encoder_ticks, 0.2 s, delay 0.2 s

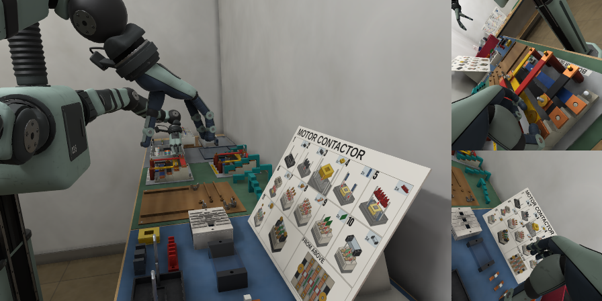R joints 170 74 59 130 84 -23 -49, 368 -293 304, -1 0 -100, 95 30 -1, 81, tips 13 -10 103, 18 89 104, 3 90 105, -11 90 102. L joints 109 68 0 40 -42 -90 -108, 353 584 46, 1 1 -100, -3 100 0, 16, tips 14 -19 90, 14 -59 91, 5 -36 62, -8 -34 56. Torso joints 742. Base. Camera 367 -780 394, 16 96 -23, 98 -17 -4
3980,2893,2723,3522,3001,1790,1487,81,13,-10,103,18,89,104,3,90,105,-11,90,102,3293,2819,2045,2507,1570,1028,822,16,14,-19,90,14,-59,91,5,-36,62,-8,-34,56,742,0,0,2048

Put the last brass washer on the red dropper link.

3980,2893,2723,3522,3001,1790,1487,81,13,-10,103,18,89,104,3,90,105,-11,90,102,3290,2819,2044,2510,1569,1033,821,16,14,-19,90,14,-58,91,5,-36,62,-8,-34,56,742,0,0,2048
